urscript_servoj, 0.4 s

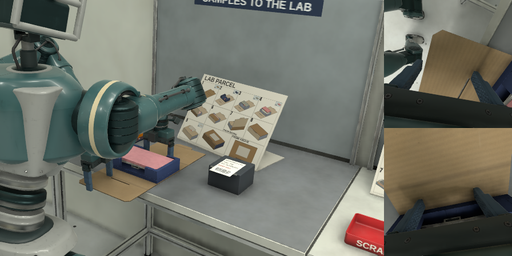R joints 92 13 -118 64 -75 66 58, 557 -94 15, 0 0 -100, -19 -98 0, 95. L joints 104 4 -126 117 -98 53 17, 311 0 13, 7 -2 -100, 99 -9 7, 95. Torso joints 424. Base. Camera -746 -704 665, 88 33 -34, 37 -93 6
servoj([1.6014, 0.2308, -2.0636, 1.1130, -1.3110, 1.1546, 1.0108]) # right
rq_move(35) # right
servoj([1.8201, 0.0724, -2.2064, 2.0369, -1.7024, 0.9175, 0.2950]) # left
rq_move(35) # left
set_torso([0.424])
set_base([0.000, 0.000, 0.0000])

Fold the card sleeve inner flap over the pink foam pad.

servoj([1.5914, 0.2269, -2.0652, 1.1026, -1.3107, 1.1503, 1.0054]) # right
servoj([1.8258, 0.0938, -2.1991, 2.0368, -1.6987, 0.9075, 0.2731]) # left
set_base([0.000, 0.000, 0.0001])
